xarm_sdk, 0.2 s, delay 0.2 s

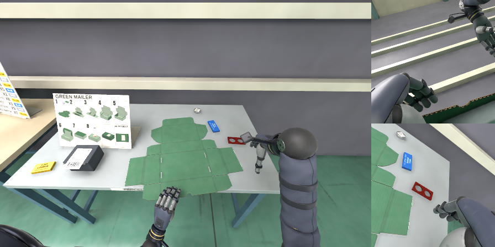R 505 -163 195, 0 0 -100, 100 0 0, 96, tips 15 -12 123, 21 106 124, 4 106 125, -13 107 122, -28 104 102. L 377 114 3, 97 -24 0, 0 0 -100, 44, tips 15 -18 124, 21 -76 125, 4 -76 125, -12 -76 122, -28 -79 109. Base. Head 13 41. Camera 133 20 634, 74 18 -65, 23 -97 0
right.set_servo_cartesian([504.9, -163.1, 195.4, -180.0, 0.0, 90.0])
right.set_gripper_position(850)
right.move_thumb(14.9, -11.9, 123.1)
right.move_index(21.1, 105.6, 124.2)
right.move_middle(3.9, 106.2, 125.3)
right.move_ring(-12.6, 106.7, 121.6)
right.move_little(-28.2, 104.3, 102.2)
left.set_servo_cartesian([377.3, 114.2, 2.8, -90.1, 0.1, -103.8])
left.set_gripper_position(386)
left.move_thumb(15.2, -17.6, 124.1)
left.move_index(20.9, -76.0, 125.2)
left.move_middle(4.1, -76.3, 124.7)
left.move_ring(-12.4, -76.4, 121.7)
left.move_little(-27.6, -78.7, 109.1)
base.move(0.0, 0.0, 0.0)
head.move(13.4, 40.6)

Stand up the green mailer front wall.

right.set_servo_cartesian([504.7, -163.0, 195.6, -180.0, 0.0, 90.0])
left.set_servo_cartesian([377.2, 114.3, 2.8, -90.1, 0.1, -103.8])
left.set_gripper_position(287)
left.move_thumb(15.3, -22.7, 124.1)
left.move_index(20.9, -69.2, 125.2)
left.move_middle(4.1, -69.4, 125.0)
left.move_ring(-12.4, -68.5, 121.7)
left.move_little(-27.7, -70.6, 109.2)
